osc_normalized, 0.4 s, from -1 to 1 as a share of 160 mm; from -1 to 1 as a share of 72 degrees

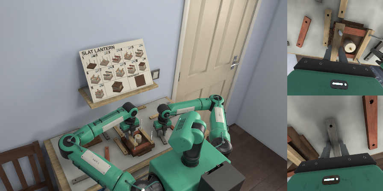R 462 -168 27, 0 0 -100, -23 -97 0, 32. L 485 65 116, 0 0 -100, 1 -100 0, 23. Base. Camera -385 572 1139, 67 -46 -58, -54 -84 4

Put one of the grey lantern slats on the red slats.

[0.001, 0.002, -0.005, -0.004, -0.004, 0.000, 1.00, 0.000, -0.008, -0.256, 0.000, 0.000, 0.000, 1.00, 0.000, 0.000, 0.000]
